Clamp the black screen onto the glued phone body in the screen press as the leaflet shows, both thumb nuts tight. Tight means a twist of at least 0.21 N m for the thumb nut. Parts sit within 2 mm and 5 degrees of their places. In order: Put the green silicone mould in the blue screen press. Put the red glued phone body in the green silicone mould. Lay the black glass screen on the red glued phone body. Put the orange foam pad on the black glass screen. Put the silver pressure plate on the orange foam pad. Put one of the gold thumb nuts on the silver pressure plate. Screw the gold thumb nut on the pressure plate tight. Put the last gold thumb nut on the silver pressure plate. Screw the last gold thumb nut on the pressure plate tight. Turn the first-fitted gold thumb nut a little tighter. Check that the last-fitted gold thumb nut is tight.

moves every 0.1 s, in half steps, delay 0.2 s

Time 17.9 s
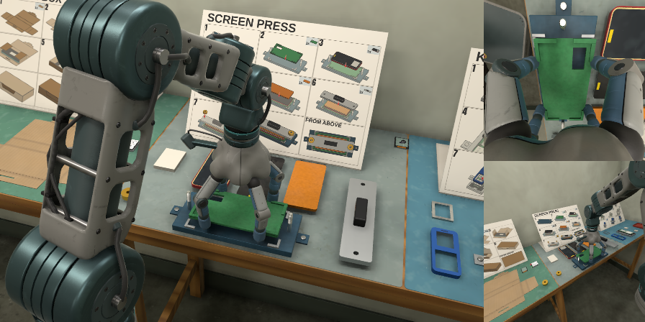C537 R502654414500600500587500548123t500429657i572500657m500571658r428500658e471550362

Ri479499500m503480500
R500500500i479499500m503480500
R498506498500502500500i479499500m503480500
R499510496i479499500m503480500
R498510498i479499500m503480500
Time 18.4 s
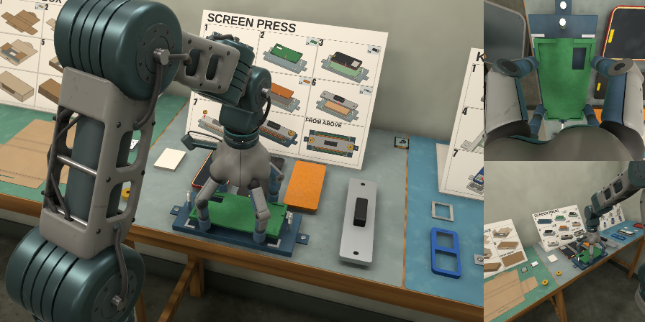C537 R502654414500600500588500548123t500429657i572500657m500571658r428500658e471550362

R500508498i479499500m503480500r518499500
R500506500i479499500m503480500r518499500
R500506500i479499501m503480501r518499501
Ri479499501m503480501r518499501
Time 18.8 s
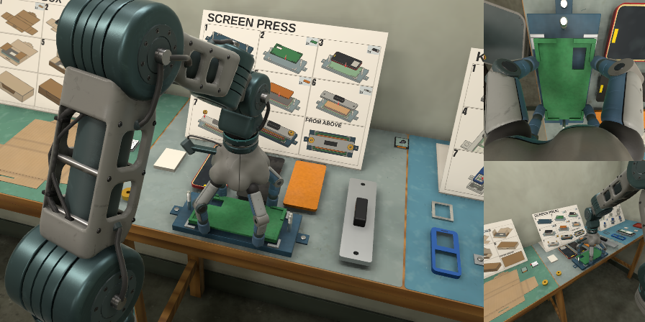C537 R502656414500600500588500548123t500429657i572500657m500571658r429500658e471550363

Ri479499501m503480501r518499501
Ri479499500m503480500r518499501
Ri479499500m503480500r518499501
Ri479499500m503480500r518499501
R498502498i479499500m503480500r518499501
R498500498i479499500m503480500r518499501
R498500498502498500500i479499500m503480500r518499501
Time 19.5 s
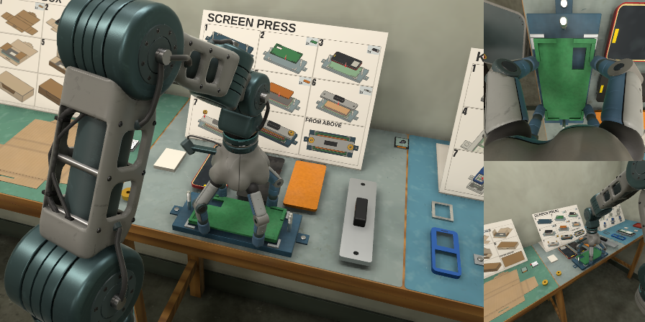C537 R502656414500600499588500548123t500429657i572500658m500571658r428500658e471550363

Ri479499500m503480500r518499501
Ri479499500m503480500r518499501
Ri479499500m503480500r518499501
Rt500512501i481499500m503482500r516499501
